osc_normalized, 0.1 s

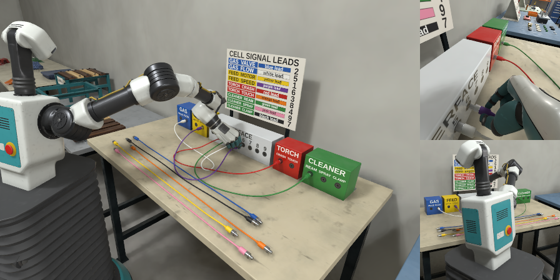R 493 -629 59, 45 -21 -87, -42 -91 0, 3, tips 17 33 124, 16 58 125, 7 45 62, -10 43 55, -22 42 51. Base. Camera -561 -923 587, 84 34 -42, 38 -93 1

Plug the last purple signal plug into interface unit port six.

[0.005, -0.005, -0.002, 0.000, 0.000, 0.000, 1.00, 0.000, 0.000, 0.000, 0.000, 0.000, 0.000, 0.000, 0.000, 0.000, 0.000, 0.000, 0.000, 0.000, 0.000, 0.000, 0.000, 0.000, 0.000]
